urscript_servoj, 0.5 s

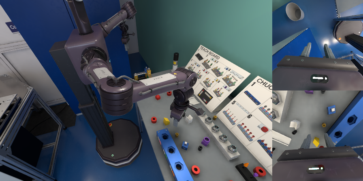R joints 122 75 -134 101 -76 6 -16, 427 -432 104, 0 1 -100, -78 -63 -1, 46. L joints 114 4 107 108 65 18 -48, 322 532 143, -1 0 -100, -43 -90 0, 46. Torso joints 795. Base. Camera 180 -795 707, 10 74 -66, 97 -22 -11
servoj([2.1380, 1.3125, -2.3322, 1.7571, -1.3334, 0.1040, -0.2773]) # right
rq_move(147) # right
servoj([1.9928, 0.0639, 1.8646, 1.8830, 1.1335, 0.3112, -0.8302]) # left
rq_move(149) # left
set_torso([0.795])
set_base([0.000, 0.000, 0.0000])

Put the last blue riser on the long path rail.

servoj([2.0087, 1.3508, -2.2969, 1.4523, -1.2842, 0.1317, -0.7299]) # right
servoj([1.9951, 0.0624, 1.8622, 1.8826, 1.1352, 0.3147, -0.8291]) # left
set_torso([0.793])
set_base([0.000, 0.000, 0.0003])
